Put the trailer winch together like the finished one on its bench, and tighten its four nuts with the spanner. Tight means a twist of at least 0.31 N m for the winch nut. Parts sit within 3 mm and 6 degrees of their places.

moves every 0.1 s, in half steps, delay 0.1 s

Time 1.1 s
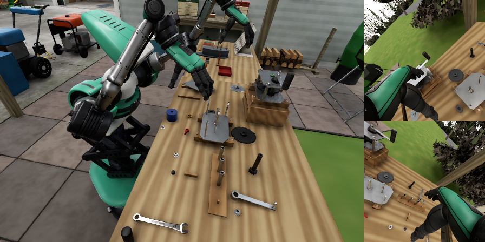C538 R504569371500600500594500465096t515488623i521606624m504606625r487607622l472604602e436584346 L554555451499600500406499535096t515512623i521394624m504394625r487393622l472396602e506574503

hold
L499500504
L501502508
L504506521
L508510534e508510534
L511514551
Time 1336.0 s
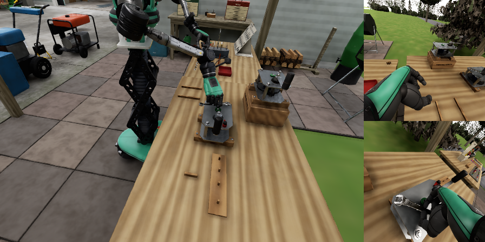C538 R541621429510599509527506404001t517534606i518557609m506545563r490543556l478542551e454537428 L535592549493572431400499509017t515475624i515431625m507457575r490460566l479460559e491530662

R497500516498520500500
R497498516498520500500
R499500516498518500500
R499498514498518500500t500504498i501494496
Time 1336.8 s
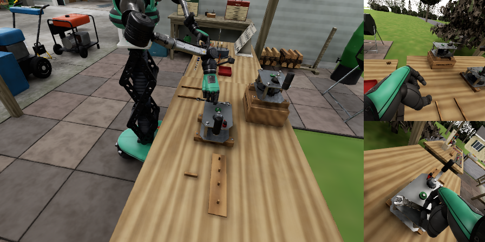C538 R540621434512599504499504400001t517535606i518558609m506545563r490543556l478542551e459543431 L535592549493572431400499509017t515475624i515431625m507457575r490460566l479460559e491530662

R501500514500520500500
R503500515500520500500
R503500515500520500500
R503500515500520500500
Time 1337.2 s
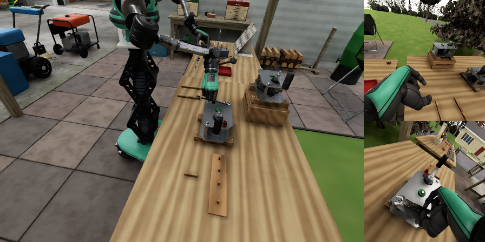C538 R540621437513599501485503401001t517535606i518558609m506545563r490543556l478542551e462546432 L534592549493572431400499509017t515475624i515431625m507457575r490460566l479460559e491530662

R503500515500520502500
R505500515500520502500
R505500515500520500500
R505500515500520500500
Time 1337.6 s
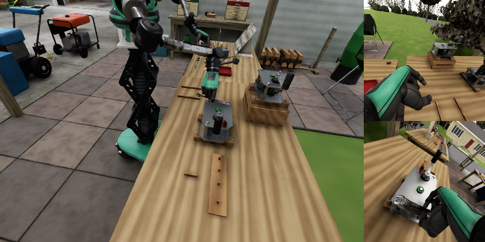C538 R540621440512599499471503404001t517535606i518558609m506545563r490543556l478542551e466549435 L535592549493572431400499509017t515475624i515431625m507457575r490460566l479460559e491530662

R506500513500520500500t501503499
R508500514500520500500
R508498514500520500500
R508500514500520500500
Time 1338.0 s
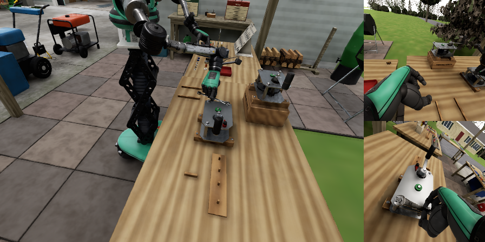C538 R541621443512599497456503410002t517534606i518558608m506545563r490543556l478542551e471553438 L534592549493572431400500509017t515475624i515431625m507457575r490460566l479460559e491530662

R508500514500520500500
R510500512500520500500
R510500512500518500500
R508498510500512500500
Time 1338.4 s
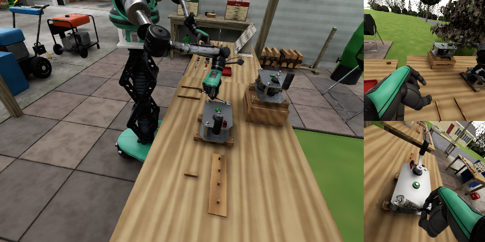C538 R542621445511599496445503417002t517534606i518558608m506545563r490543556l478542551e473555441 L534592549493572431400499509017t515475624i515431625m507457575r490460566l479460559e491530662

hold
R502500500
hold
hold
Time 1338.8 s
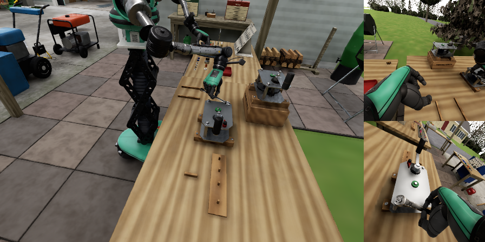C538 R543621446511599495440503420002t517534606i518558608m506545563r490543556l478542551e475556442 L535592549493572431400499509017t515475624i515431625m507457575r490460566l479460559e491530662

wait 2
R502500500500498500500
R502500498500496500500
R500500498500496500500
R500500498500496500500
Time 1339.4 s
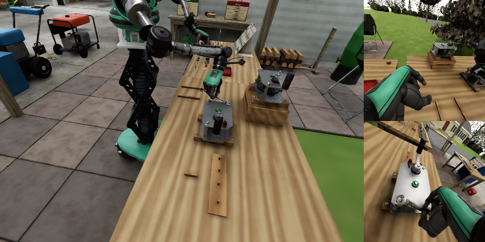C538 R543621446511599495441503419002t517534606i518558608m506545563r490543556l478542551e475556442 L534592549493572431400500509017t515475624i515431625m507457575r490460566l479460559e491530662

R498500500
R496500501
R491498502
R489498504
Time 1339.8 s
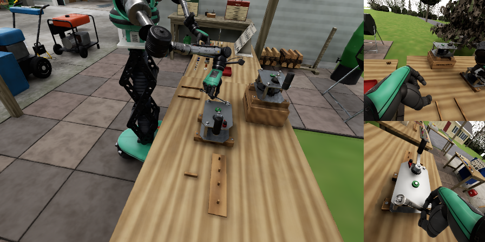C538 R543621446512599496442503418002t518534606i518557608m506545563r490543556l478542551e474556441 L535592549493572431400499509017t515475624i515431625m507457575r490460566l479460559e490530662

R487496504
R485496503
R485496503
R487498504
